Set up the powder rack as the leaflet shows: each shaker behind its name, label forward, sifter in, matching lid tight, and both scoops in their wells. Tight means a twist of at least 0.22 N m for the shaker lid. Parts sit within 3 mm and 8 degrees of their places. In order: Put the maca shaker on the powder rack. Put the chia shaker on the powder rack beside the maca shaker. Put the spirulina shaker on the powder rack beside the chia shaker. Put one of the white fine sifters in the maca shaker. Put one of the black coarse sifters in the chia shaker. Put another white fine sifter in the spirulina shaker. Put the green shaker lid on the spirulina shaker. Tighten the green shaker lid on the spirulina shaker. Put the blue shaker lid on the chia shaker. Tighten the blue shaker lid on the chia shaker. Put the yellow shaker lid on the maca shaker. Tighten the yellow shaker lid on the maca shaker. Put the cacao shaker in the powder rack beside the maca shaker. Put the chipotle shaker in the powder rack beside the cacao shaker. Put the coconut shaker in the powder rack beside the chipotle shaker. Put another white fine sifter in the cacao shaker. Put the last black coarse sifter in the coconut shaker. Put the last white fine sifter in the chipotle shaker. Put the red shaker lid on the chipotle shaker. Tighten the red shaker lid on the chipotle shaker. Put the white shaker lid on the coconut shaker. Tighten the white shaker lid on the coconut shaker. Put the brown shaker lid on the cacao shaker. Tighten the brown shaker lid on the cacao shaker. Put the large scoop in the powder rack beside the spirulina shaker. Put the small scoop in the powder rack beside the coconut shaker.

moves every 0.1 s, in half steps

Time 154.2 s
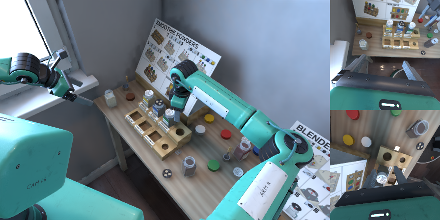C549 R518666387500600501463501407052e579620316 L428643393553579533553500415110e309598350

R529502471498462501500
R527502471500464500500
R527500471500464500500
R527500471500464500500
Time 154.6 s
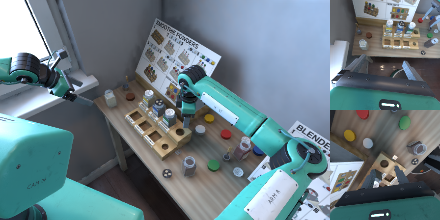C549 R524667381500600500491500400057e585620309 L428643393553579533553500415110e309599350

R527500471500464500500
R529500471500464500500
R529500471500464500500
R529500471500464500505
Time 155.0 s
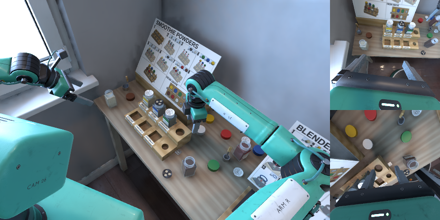C549 R531668374500600500523500403057e590620303 L428643393553579533553500415110e309599350

R529500471500464500500
R528500473500464500500
R527502471500462500500
R525506472500464500500
